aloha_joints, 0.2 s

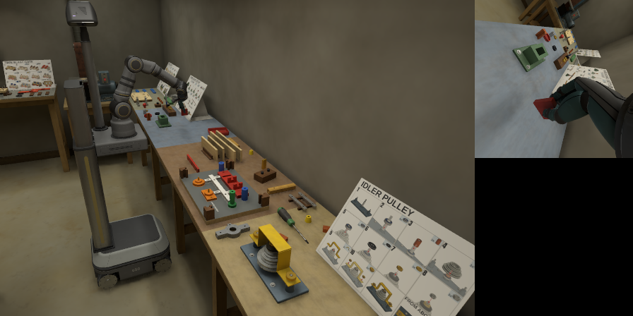R joints -13 16 -7 110 54 49 -126, 470 146 144, 27 1 -96, -2 100 0, 6, tips 13 29 105, 18 48 105, 3 47 106. Torso joints 582. Base. Camera -89 -1881 765, 39 82 -42, 91 -42 2
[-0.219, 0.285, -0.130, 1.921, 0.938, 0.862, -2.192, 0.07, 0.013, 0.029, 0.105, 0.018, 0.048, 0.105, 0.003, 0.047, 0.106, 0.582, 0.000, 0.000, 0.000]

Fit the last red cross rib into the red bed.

[-0.212, 0.227, -0.135, 1.987, 0.926, 0.870, -2.203, 0.00, 0.014, 0.037, 0.102, 0.017, 0.043, 0.104, 0.004, 0.044, 0.104, 0.582, 0.000, 0.000, 0.000]
